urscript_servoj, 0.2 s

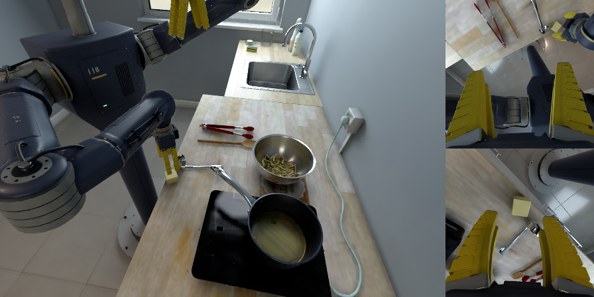R joints 93 22 -98 134 -124 101 -162, 370 -46 103, 1 0 -100, -88 47 -1, 76. L joints 122 39 -64 121 -98 144 45, 317 181 479, 0 0 -100, 7 -100 0, 110. Camera 805 -385 675, -38 62 -69, 84 55 4
servoj([1.6237, 0.3897, -1.7039, 2.3315, -2.1609, 1.7549, -2.8221]) # right
rq_move(80) # right
servoj([2.1367, 0.6816, -1.1246, 2.1130, -1.7101, 2.5111, 0.7832]) # left
rq_move(0) # left

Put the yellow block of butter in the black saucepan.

servoj([1.6242, 0.3902, -1.7034, 2.3323, -2.1606, 1.7553, -2.8212]) # right
rq_move(81) # right
servoj([2.1246, 0.6770, -1.1070, 2.1138, -1.7243, 2.5284, 1.0777]) # left
